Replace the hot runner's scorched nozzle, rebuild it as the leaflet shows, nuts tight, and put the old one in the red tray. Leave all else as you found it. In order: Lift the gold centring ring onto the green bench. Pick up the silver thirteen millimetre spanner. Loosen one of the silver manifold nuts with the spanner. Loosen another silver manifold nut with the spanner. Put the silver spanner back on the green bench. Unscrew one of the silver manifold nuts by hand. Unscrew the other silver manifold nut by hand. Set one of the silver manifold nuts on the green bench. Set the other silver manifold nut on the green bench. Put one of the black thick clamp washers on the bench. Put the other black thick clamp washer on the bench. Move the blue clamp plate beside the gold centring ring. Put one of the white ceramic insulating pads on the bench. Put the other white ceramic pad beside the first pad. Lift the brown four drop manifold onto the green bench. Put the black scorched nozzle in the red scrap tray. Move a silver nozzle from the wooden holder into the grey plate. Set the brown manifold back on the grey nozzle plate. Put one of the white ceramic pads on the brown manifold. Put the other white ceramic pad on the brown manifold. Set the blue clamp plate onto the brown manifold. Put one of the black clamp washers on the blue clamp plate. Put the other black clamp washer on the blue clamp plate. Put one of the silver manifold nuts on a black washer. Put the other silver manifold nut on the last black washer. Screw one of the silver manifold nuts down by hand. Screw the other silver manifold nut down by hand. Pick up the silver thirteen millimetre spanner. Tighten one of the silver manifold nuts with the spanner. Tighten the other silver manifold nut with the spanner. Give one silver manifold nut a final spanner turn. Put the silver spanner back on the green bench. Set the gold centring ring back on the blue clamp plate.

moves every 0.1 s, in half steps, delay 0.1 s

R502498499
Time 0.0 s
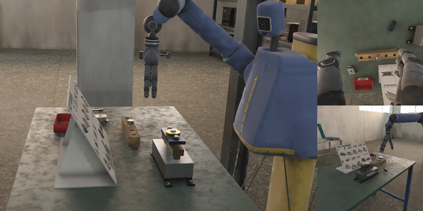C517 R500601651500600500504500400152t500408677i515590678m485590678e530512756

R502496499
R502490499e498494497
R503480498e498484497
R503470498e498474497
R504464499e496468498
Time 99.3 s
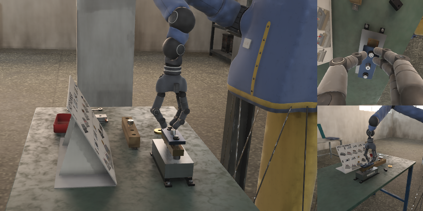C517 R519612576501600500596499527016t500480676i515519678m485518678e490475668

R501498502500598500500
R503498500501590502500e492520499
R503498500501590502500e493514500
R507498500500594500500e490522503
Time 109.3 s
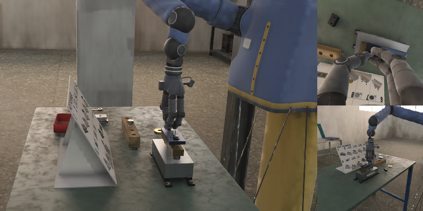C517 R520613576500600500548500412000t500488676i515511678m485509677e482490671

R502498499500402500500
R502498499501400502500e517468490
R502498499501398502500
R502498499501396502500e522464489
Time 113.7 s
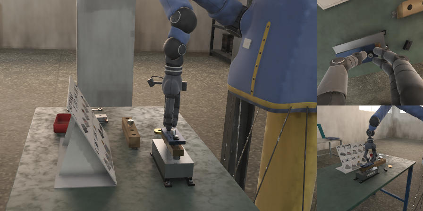C517 R520612575500600500524500597016t500480677i515518678m485518678e497465665

R503500500500602500500
R503498500500602500500e474538509
R501498502502602499500
R501498502502604499500
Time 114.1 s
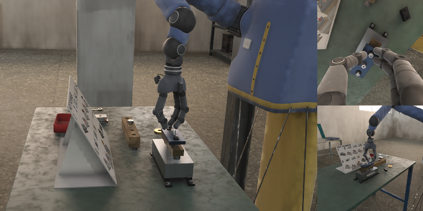C517 R519612576500600500584500555016t500480677i515518678m485518678e491473668

R503500500500604500500e479542506
R503500500501602502500
R504498502500602500500e484536505
R504498502500604500500
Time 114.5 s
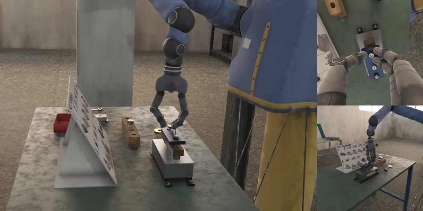C517 R519612576500600500598500482016t500480677i515518678m485518678e486481670

R503498500500600500500
R504498499500598500500e487536502
R504500499500598500500
R504498499500598500500e488532501
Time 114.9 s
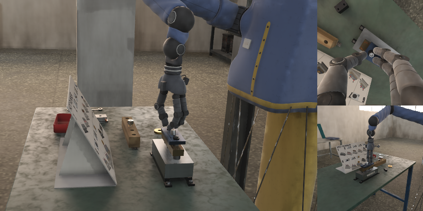C517 R520612576500600500562500421016t500480677i515518678m485518678e483489672

R506500501500600500500
R504498499500598500500e490530503
R506500501500600500500
R506498498500598500500
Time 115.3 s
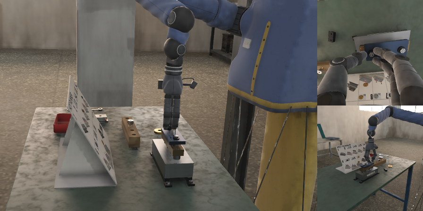C517 R520612577500600500493500400016t500480677i515518678m485518678e480495672

R506500498502576499500t500505500i500495500m500496500e495526496
R503500498500538500500
Rt500505500i500495500m500496500
Rt500505500i500494500m500496500
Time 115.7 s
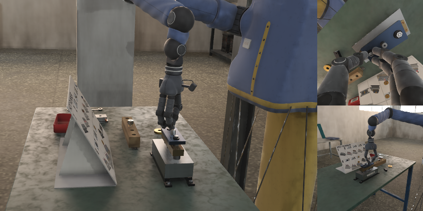C517 R520613576500600500451500413008t500484677i515514678m485515678e479500672

Rt500505500i500494500m500496500
Rt500501500i500494500m500496501
R502498499500478500500i500495499m500495500
R502500499500440500500t500502499i500497499m500498500
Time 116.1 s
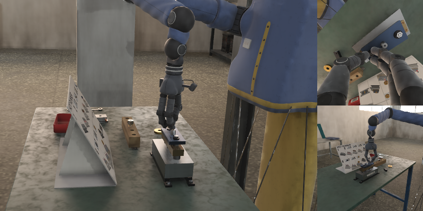C517 R520612576500600500453500412002t500486677i515511679m485511678e479500672

R500500500501412502500t500506498i500495498m500498499e508476497
R500498500501402502500t500509497i500492497m500497498
R500498500501400502500t500511496i500490496m500495498e510470497
R500498497500400500500t500509496i500489495
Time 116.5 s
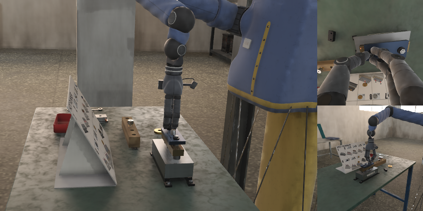C517 R520613577500600500513500401000t500488677i515511680m485509678e480495672

R502498499500402500500m500496498e512472493
R502498499500400500500m500497498
R502498499501400502500
R502498499501400502500e516468491
